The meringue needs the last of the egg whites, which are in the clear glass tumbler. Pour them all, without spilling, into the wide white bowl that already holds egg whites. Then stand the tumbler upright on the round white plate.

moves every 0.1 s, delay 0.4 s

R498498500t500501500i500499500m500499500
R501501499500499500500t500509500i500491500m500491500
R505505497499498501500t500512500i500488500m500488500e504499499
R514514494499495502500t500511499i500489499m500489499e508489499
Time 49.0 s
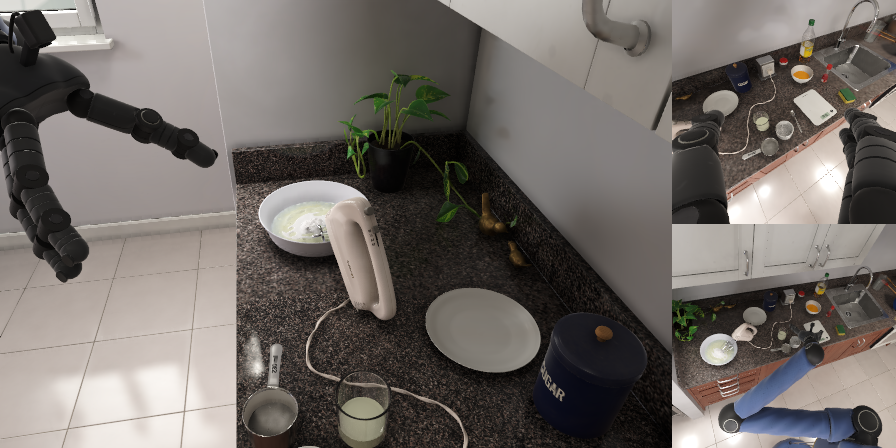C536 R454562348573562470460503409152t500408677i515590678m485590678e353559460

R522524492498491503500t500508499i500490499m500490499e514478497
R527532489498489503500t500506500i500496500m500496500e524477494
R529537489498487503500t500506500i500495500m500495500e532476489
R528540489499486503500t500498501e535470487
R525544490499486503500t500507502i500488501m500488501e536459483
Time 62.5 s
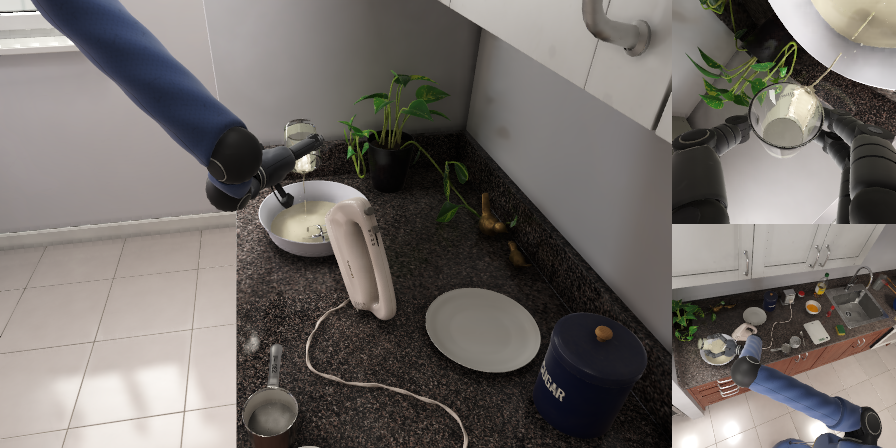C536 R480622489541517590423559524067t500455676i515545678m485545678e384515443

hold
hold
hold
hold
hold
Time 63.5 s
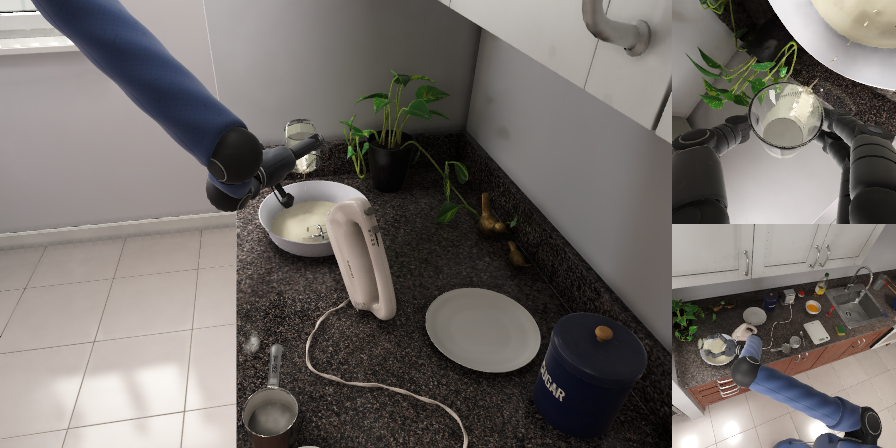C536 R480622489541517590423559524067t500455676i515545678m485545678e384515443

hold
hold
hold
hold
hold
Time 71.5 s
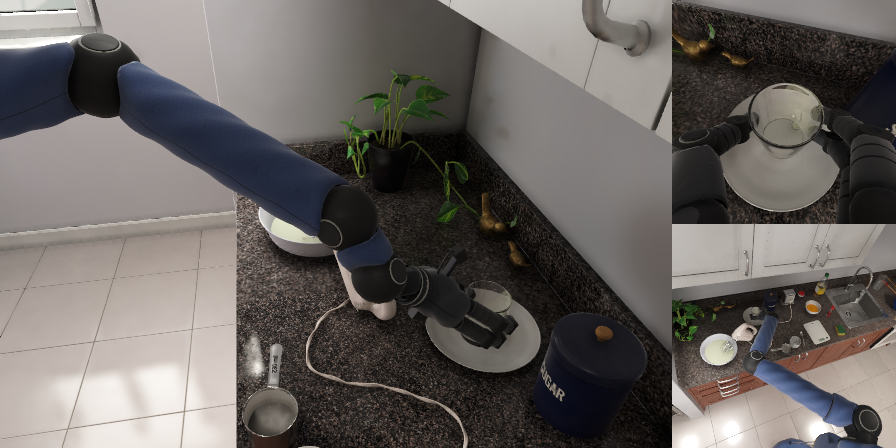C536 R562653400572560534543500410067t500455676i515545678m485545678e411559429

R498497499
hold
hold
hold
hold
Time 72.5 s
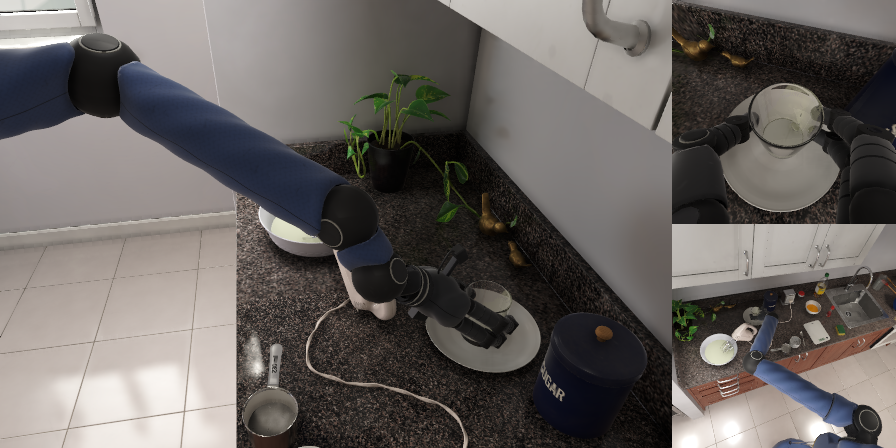C536 R562653400572560534543500410068t500455676i515545678m485545678e411559429

Rt500493500i500507500m500507500
R498498500t500489500i500510500m500509500
Rt500492500i500507500m500507500
Ri500503500
hold
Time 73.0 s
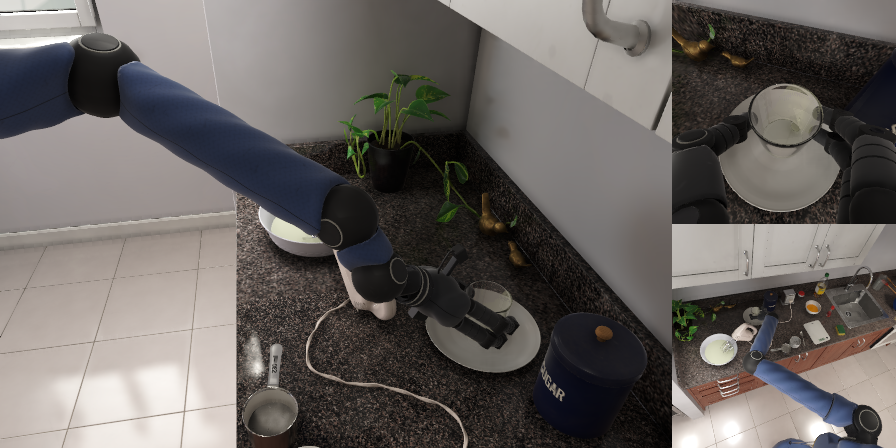C536 R562653400572560534543500410077t500450677i515550678m485550678e411559429

R498497499t500493500i500507500m500507500
R495494498t500484500i500516500m500516500
R491489496t500484500i500515500m500515500
R487482495
R484473493
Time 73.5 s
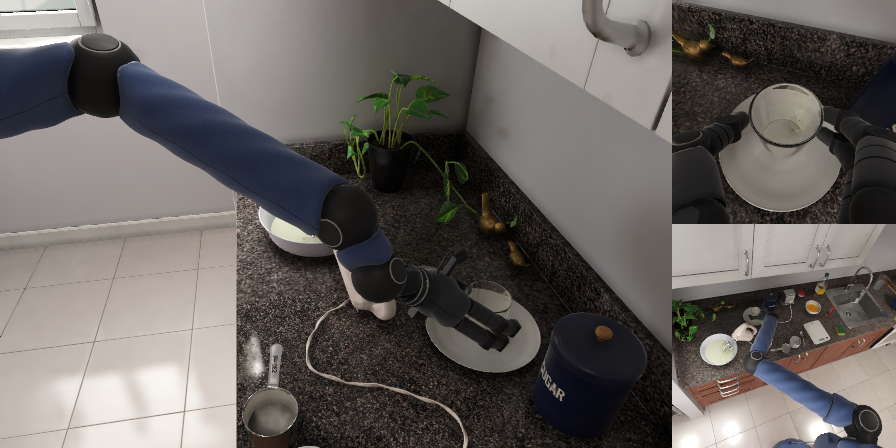C536 R562653400572560534543500410092t500442677i515557678m485557678e411559429

R483465493t500499500e495487505
R483459492e497481505
R484457493e497480503
R486456493e499481502
R487454494e499480501
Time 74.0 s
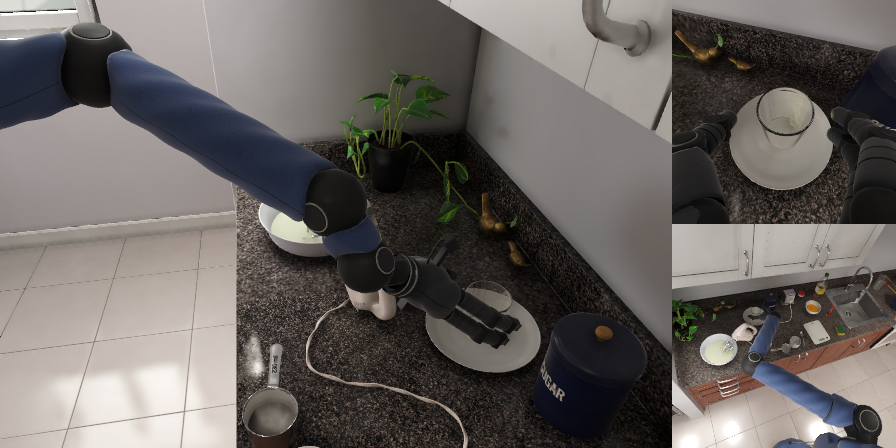C536 R555642397572560534543500410124t500425677i515572678m485572678e407554433

R488455494e498477499
R489455495
R491462496
R493472497
R495483498
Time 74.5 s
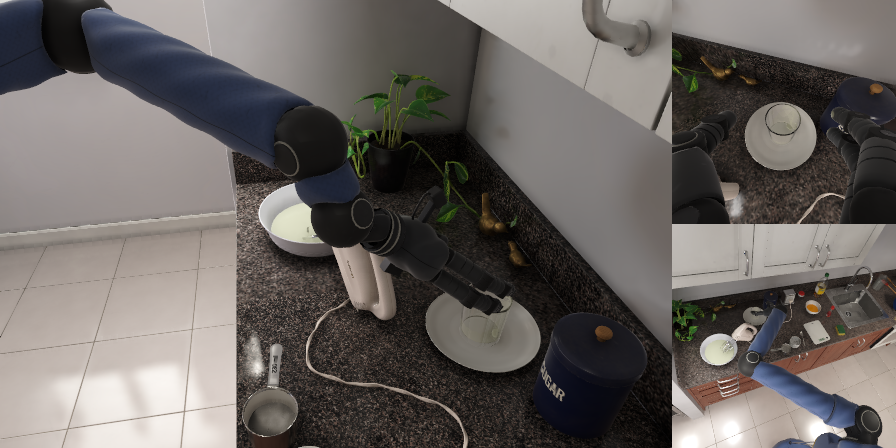C536 R548619394573560534543500410125t500425677i515572678m485572678e403541436

hold
R499496500
hold
hold
hold
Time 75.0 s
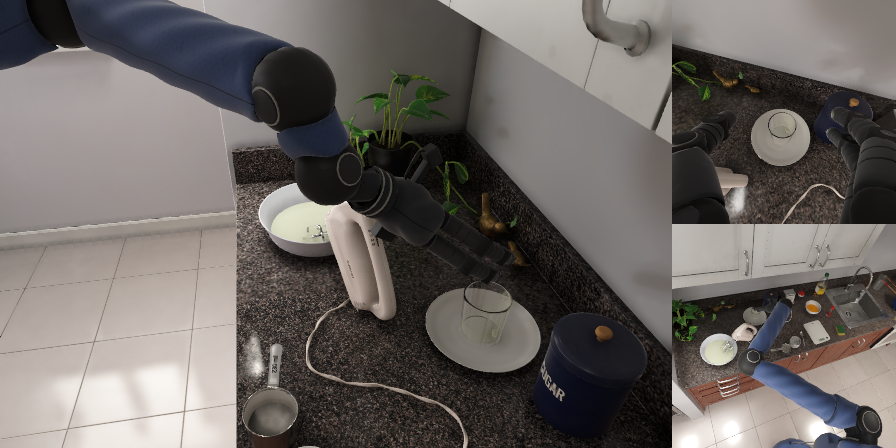C536 R546607392572560534543500410125t500425677i515572678m485572678e402535436

hold
R498497499
hold
hold
hold
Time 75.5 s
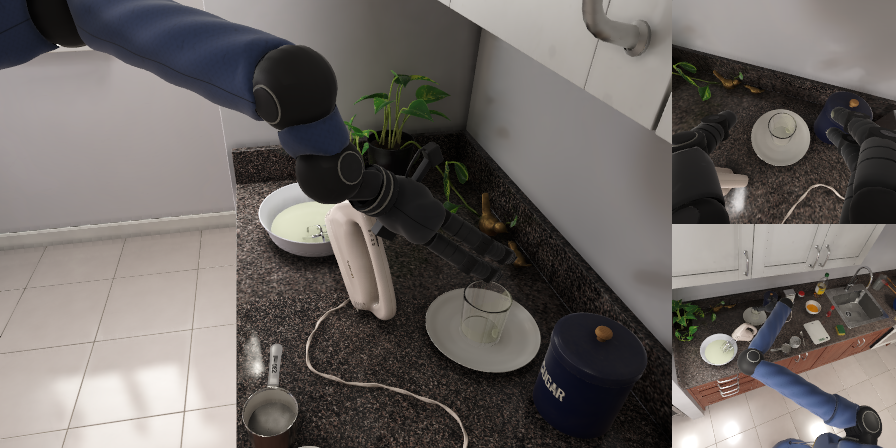C536 R546607393572560534543500410125t500425677i515572678m485572678e402535436

hold
hold
hold
hold
hold
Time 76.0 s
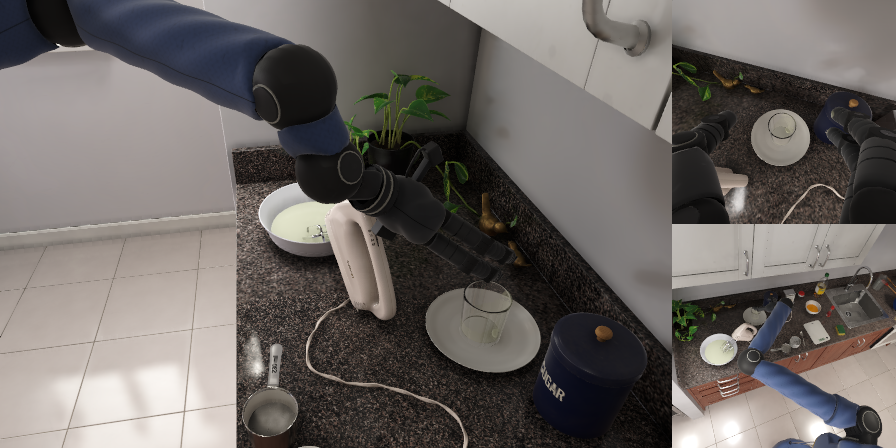C536 R546607392572560534543500410125t500425677i515572678m485572678e402535436

hold
hold
hold
hold
hold
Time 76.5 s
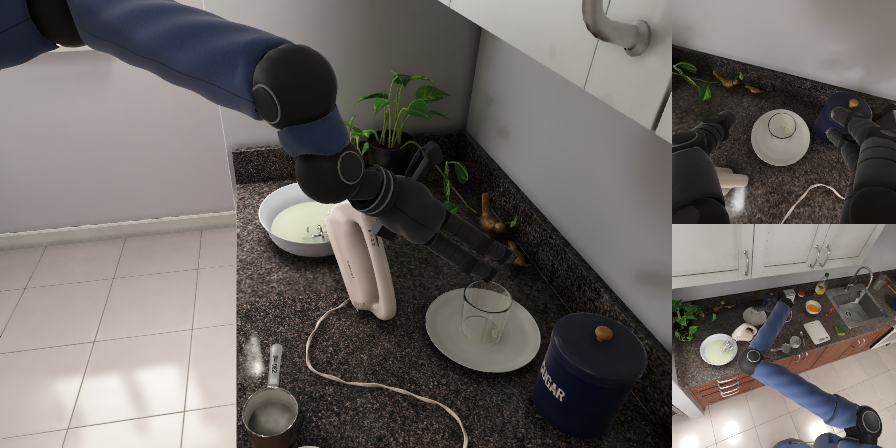C536 R546607392572560534543500410125t500425677i515572678m485572678e402535436

hold
hold
hold
hold
hold
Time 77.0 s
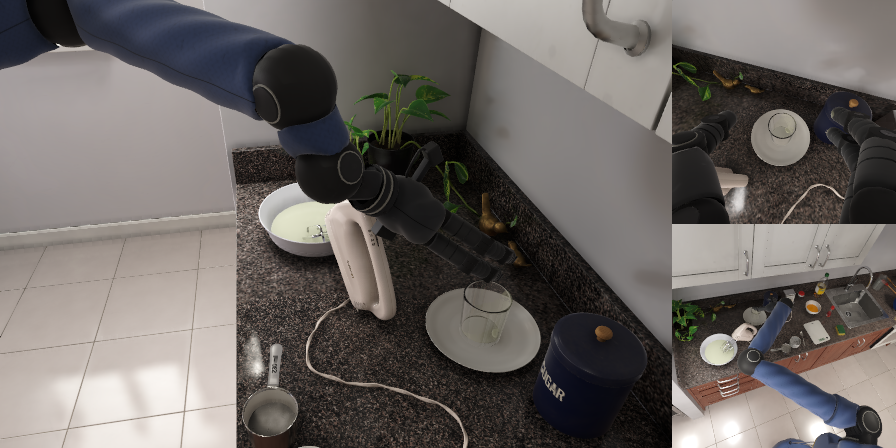C536 R546607392572560534543500410125t500425677i515572678m485572678e402535436

done
